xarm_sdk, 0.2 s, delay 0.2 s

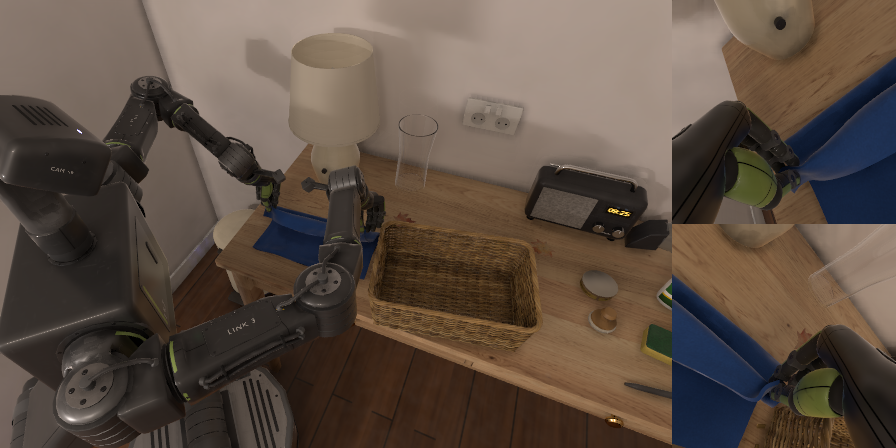R 559 122 102, 1 -20 -98, 67 73 -14, 0, tips 15 44 125, 23 54 127, 3 48 126, -13 47 121, -28 49 109. L 368 314 78, -10 -10 -99, -70 -70 14, 0, tips 15 -34 124, 21 -49 125, 4 -47 126, -13 -47 122, -28 -49 109. Camera 263 -506 863, 23 64 -73, 93 -36 -3
right.set_servo_cartesian([558.5, 122.2, 101.6, -172.0, 8.1, 138.8])
right.set_gripper_position(0)
right.move_thumb(15.2, 44.1, 124.8)
right.move_index(22.6, 54.4, 126.7)
right.move_middle(2.6, 48.4, 125.8)
right.move_ring(-12.9, 47.4, 121.2)
right.move_little(-28.1, 49.3, 109.3)
left.set_servo_cartesian([367.6, 314.1, 78.2, 171.7, -0.2, -45.0])
left.set_gripper_position(0)
left.move_thumb(15.2, -34.0, 123.8)
left.move_index(21.3, -49.5, 125.4)
left.move_middle(4.0, -47.2, 125.8)
left.move_ring(-12.8, -47.2, 121.6)
left.move_little(-27.6, -49.0, 109.2)

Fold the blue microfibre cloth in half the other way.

right.set_servo_cartesian([555.6, 118.8, 98.7, -170.4, 9.0, 139.0])
right.move_thumb(21.1, 85.4, 100.1)
right.move_index(18.3, 28.1, 113.4)
right.move_middle(5.7, 35.1, 118.0)
right.move_little(-27.9, 50.1, 109.3)
left.set_servo_cartesian([366.3, 311.4, 75.5, 170.5, -0.2, -45.1])
left.move_thumb(20.3, -72.6, 103.8)
left.move_index(18.1, -25.2, 112.3)
left.move_middle(4.9, -35.3, 118.8)
left.move_little(-27.9, -49.5, 109.2)
